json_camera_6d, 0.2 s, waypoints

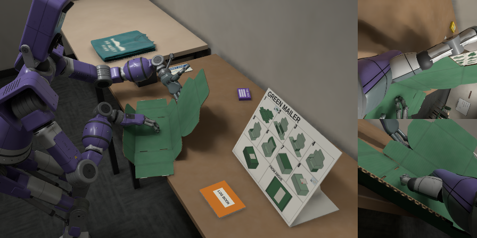R -154 61 1760, 37 71 60, 92 -37 -13, 23, tips 70 70 92, 21 106 124, 3 111 124, -13 107 122. L -15 -124 1787, 2 43 -90, -64 -69 -34, 80, tips 123 -11 37, 22 -106 124, 4 -106 125, -12 -107 122. Base. Camera 1818, -7 -82 -57
{"right": {"position": [-0.154, 0.061, 1.760], "rotation": [-0.129, -0.601, 0.788, 0.920, -0.370, -0.131], "gripper": 0.023, "thumb": [0.070, 0.070, 0.092], "index": [0.021, 0.106, 0.124], "middle": [0.003, 0.111, 0.124], "ring": [-0.013, 0.107, 0.122]}, "left": {"position": [-0.015, -0.124, 1.787], "rotation": [0.771, -0.579, -0.265, -0.637, -0.690, -0.344], "gripper": 0.080, "thumb": [0.123, -0.011, 0.037], "index": [0.022, -0.106, 0.124], "middle": [0.004, -0.106, 0.125], "ring": [-0.012, -0.107, 0.122]}, "base": [0.000, 0.000, 0.000]}

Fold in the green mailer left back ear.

{"right": {"position": [-0.153, 0.065, 1.762], "rotation": [-0.129, -0.605, 0.786, 0.929, -0.351, -0.118], "gripper": 0.021, "thumb": [0.070, 0.071, 0.092], "index": [0.021, 0.106, 0.124], "middle": [0.003, 0.108, 0.126], "ring": [-0.013, 0.107, 0.122]}, "left": {"position": [-0.017, -0.139, 1.814], "rotation": [0.772, -0.578, -0.264, -0.636, -0.691, -0.344], "gripper": 0.080, "thumb": [0.123, -0.011, 0.038], "index": [0.022, -0.105, 0.124], "middle": [0.004, -0.106, 0.125], "ring": [-0.012, -0.106, 0.122]}, "base": [0.000, 0.000, 0.000]}
